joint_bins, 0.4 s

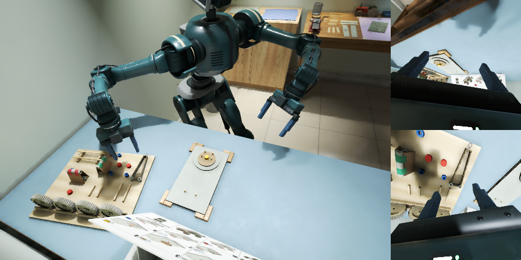R joints 101 119 -88 105 91 -94 4, 232 -599 127, 16 1 -99, 29 95 6, 70. L joints 86 11 -82 76 105 -68 -40, 485 -107 127, -10 -56 -82, 98 -18 0, 110. Torso joints 336. Base. Camera 825 -676 712, -61 40 -69, 61 79 -9

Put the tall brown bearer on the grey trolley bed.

115 123 141 69 119 113 120 175 128 128 128 128 128 128 128 255 128 128 128 128
